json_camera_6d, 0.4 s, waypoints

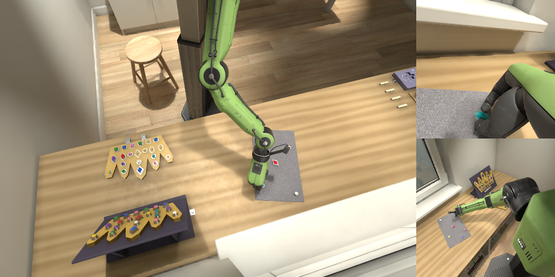R 219 189 854, 26 53 81, -45 81 -38, 6, tips 16 32 124, 16 61 125, 6 44 67, -10 42 60. Base. Camera 882, 0 -42 -91
{"arm": {"position": [0.219, 0.189, 0.854], "rotation": [0.855, 0.262, -0.446, -0.447, 0.809, -0.381], "gripper": 0.006, "thumb": [0.016, 0.032, 0.124], "index": [0.016, 0.061, 0.125], "middle": [0.006, 0.044, 0.067], "ring": [-0.010, 0.042, 0.060]}, "base": [0.000, 0.000, 0.000]}

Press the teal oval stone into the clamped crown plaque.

{"arm": {"position": [0.219, 0.167, 0.808], "rotation": [0.855, 0.262, -0.447, -0.447, 0.809, -0.381], "gripper": 0.000, "thumb": [0.016, 0.036, 0.123], "index": [0.016, 0.058, 0.124], "middle": [0.006, 0.044, 0.068], "ring": [-0.010, 0.041, 0.060]}, "base": [0.000, 0.000, 0.000]}
